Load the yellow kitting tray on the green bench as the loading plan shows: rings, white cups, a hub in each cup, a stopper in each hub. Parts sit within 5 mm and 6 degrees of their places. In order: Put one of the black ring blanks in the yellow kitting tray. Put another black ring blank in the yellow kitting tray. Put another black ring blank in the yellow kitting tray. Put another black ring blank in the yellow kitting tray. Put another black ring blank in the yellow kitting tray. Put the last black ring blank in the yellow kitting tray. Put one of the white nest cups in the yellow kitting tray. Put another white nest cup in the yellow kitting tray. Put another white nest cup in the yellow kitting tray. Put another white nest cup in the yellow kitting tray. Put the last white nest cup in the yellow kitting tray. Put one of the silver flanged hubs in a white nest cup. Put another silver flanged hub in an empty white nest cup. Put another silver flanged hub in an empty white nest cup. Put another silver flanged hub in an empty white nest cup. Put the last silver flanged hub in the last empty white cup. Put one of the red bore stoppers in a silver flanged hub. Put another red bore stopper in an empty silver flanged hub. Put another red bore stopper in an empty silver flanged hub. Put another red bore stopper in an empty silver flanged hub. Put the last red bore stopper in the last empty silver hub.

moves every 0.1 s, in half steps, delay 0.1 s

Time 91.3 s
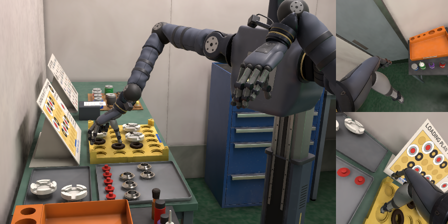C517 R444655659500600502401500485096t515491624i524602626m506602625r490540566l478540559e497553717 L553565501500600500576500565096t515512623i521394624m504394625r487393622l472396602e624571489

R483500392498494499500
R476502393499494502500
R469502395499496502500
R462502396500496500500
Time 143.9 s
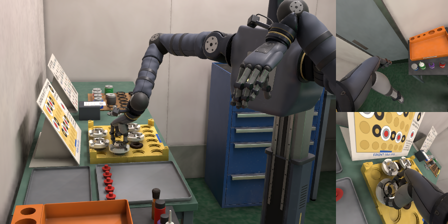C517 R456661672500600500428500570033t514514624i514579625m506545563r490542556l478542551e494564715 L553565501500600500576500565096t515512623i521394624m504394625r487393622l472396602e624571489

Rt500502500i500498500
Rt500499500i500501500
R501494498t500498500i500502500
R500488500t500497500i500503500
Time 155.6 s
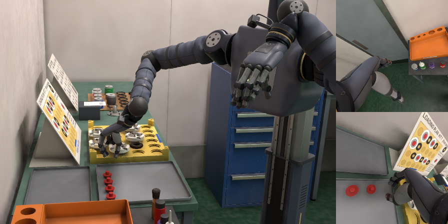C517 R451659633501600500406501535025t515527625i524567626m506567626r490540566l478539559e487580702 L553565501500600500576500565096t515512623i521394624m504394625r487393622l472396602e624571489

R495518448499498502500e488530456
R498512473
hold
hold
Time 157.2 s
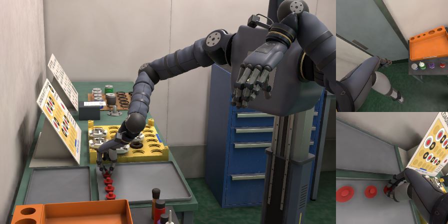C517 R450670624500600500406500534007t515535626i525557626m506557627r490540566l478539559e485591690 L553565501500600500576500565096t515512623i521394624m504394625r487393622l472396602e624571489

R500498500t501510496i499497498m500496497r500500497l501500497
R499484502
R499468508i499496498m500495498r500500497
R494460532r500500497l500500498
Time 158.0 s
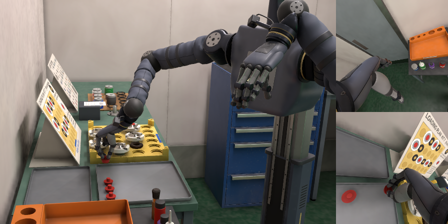C517 R447659639500600500406500534006t515536624i524557625m506557626r490540560l479540554e487581701 L553565501500600500576500565096t515512623i521394624m504394625r487393622l472396602e624571489

R474474602
R476476602
R475478604i499495499r499501499l500501499
R473480603
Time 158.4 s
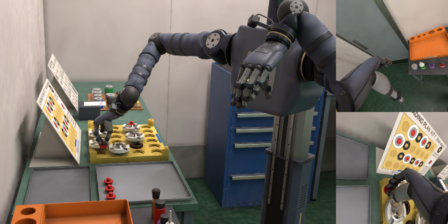C517 R441654662500600500406500534006t515536625i524557626m506557626r491541558l478541553e493563714 L553565501500600500576500565096t515512623i521394624m504394625r487393622l472396602e624571489

R473482603
R475484604e533446524
R475486604e529454518
R473486603
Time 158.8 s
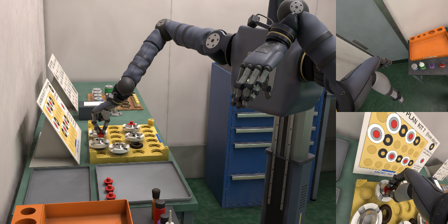C517 R435650685500600499406500534006t515536625i525556626m506557626r490542558l478542552e500549720 L553565501500600500576500565096t515512623i521394624m504394625r487393622l472396602e624571489

R474488606
R475492600
R478496592
R481506572
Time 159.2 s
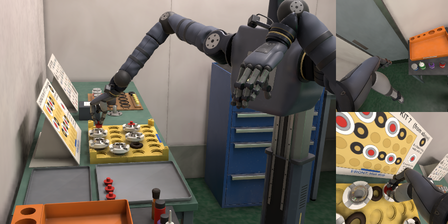C517 R430648707500600499406500534006t515536625i525556626m506557626r490542558l478542552e504542722 L553565501500600500576500565096t515512623i521394624m504394625r487393622l472396602e624571489

R488512551
R494510526
hold
hold
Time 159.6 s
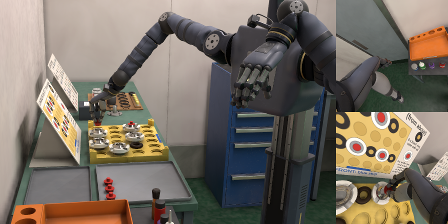C517 R427650717500600499406500534006t515536625i525556626m506557626r490542558l478542552e503542721 L553565501500600500576500565096t515512623i521394624m504394625r487393622l472396602e624571489

hold
hold
R500518500
R501532498
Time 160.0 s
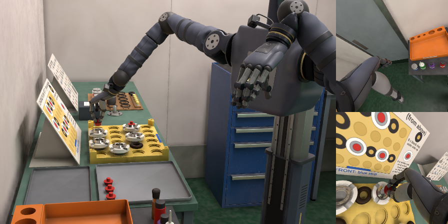C517 R428650716500600500406500534006t515536625i525556626m506557626r490542558l478542552e503542721 L553565501500600500576500565096t515512623i521394624m504394625r487393622l472396602e624571489

R501532498
R500526500
R500518500
R500510500t500506498i499496499m500497499r500501500
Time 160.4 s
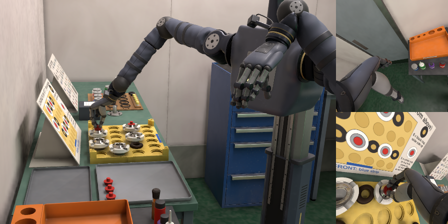C517 R428657716500600500406500534006t515536625i525556626m506557626r490542558l478542552e501547721 L553565501500600500576500565096t515512623i521394624m504394625r487393622l472396602e624571489

Rt500502500i500499500m500499500r500501500
R500498500t500499500i500501500m500501500r500499500
R500494500t500498500i500502500m500502500r500499500
R500488500t500497500i500504500m500503500
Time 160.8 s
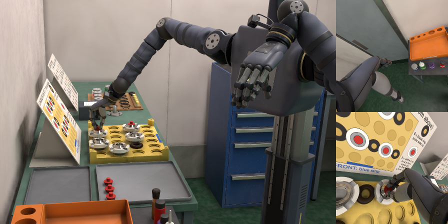C517 R428657716500600500406500534008t515535625i525557626m506558626r490541558l478542552e501548721 L553565501500600500576500565096t515512623i521394624m504394625r487393622l472396602e624571489

R503474499t500496500i500505500m500504500
R503464493t500493499i499509499m500508499r500500502l500499501
R509470463l501497503
R519486426r500499506l500499503
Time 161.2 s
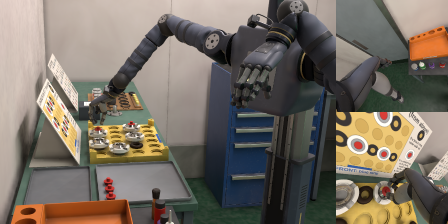C517 R428651715500600500406500534021t515529624i524565626m506565625r490541559l478541553e503544721 L553565501500600500576500565096t515512623i521394624m504394625r487393622l472396602e624571489

R524496404500498500500i500501500l500500502
R524502398r500500504l500500502
R525506396500498500500r500500502
R526506394r500500502l500500502
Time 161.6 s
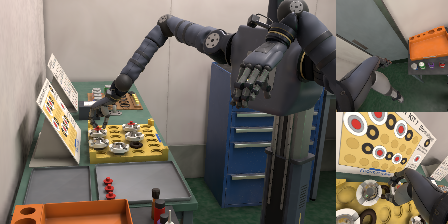C517 R433651694500600500406500533026t515527624i524567625m506567625r490540564l478540556e502545721 L553565501500600500576500565096t515512623i521394624m504394625r487393622l472396602e624571489

R526506394500498500500
R526508394l501500502
R526510394
R525510396500498500500
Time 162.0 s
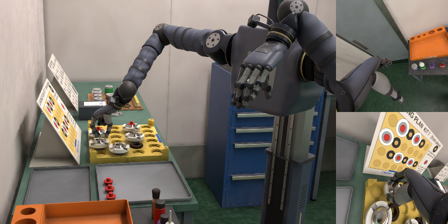C517 R439652670499600500405500532026t515527624i524567625m506567625r490540566l479540558e497554718 L553565501500600500576500565096t515512623i521394624m504394625r487393622l472396602e624571489

R527510397l500500501
R527510397
R526512394500498500500
R526514394
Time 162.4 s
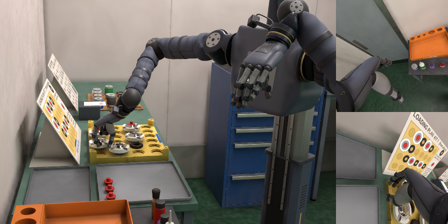C517 R444654647499600500405499531026t515527624i524567625m506567625r490540566l479540559e491568711 L553565501500600500576500565096t515512623i521394624m504394625r487393622l472396602e624571489

R525514396500498500500e470566432
R524514398
R525516402500498500500
R523518410
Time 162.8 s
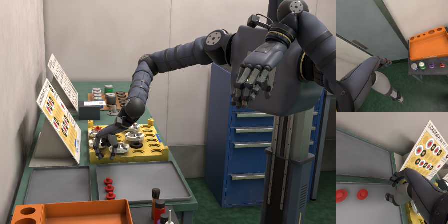C517 R450658625500600500405500530026t515527624i524567625m506567625r490540566l478540559e484584696 L553565501500600500576500565096t515512623i521394624m504394625r487393622l472396602e624571489

R519520428
R512520449
R507512473
R503504493
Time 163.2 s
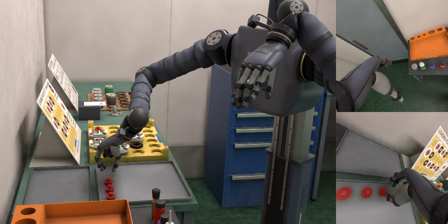C517 R453662610500600500404500530026t515527624i524567625m506567625r490540566l478540559e482594682 L553565501500600500576500565096t515512623i521394624m504394625r487393622l472396602e624571489

hold
hold
R499518502498498499500
R500536500
